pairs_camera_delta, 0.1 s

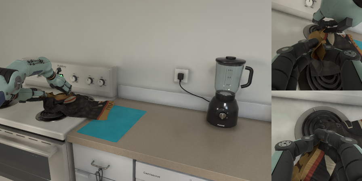R -456 6 1414, 21 50 84, 94 12 -31, 0, tips 0 -5 173, 15 4 176, -15 8 177. L -552 33 1281, 44 8 90, 89 -21 -41, 0, tips 0 11 176, 15 -4 177, -15 -6 178. Camera 569, 1 -95 -32

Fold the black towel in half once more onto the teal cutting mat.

R: position x=+15 y=-6 z=+1 rotation rx=+0.7 ry=-0.5 rz=-1.7 thumb thumb_x=+0 thumb_y=+15 thumb_z=-8 index index_x=+0 index_y=-12 index_z=-6 middle middle_x=+0 middle_y=-16 middle_z=-8 | L: position x=+31 y=+0 z=-7 rotation rx=+4.3 ry=+1.1 rz=+8.0 thumb thumb_x=+0 thumb_y=-23 thumb_z=-13 index index_x=+0 index_y=+15 index_z=-8 middle middle_x=+0 middle_y=+20 middle_z=-10
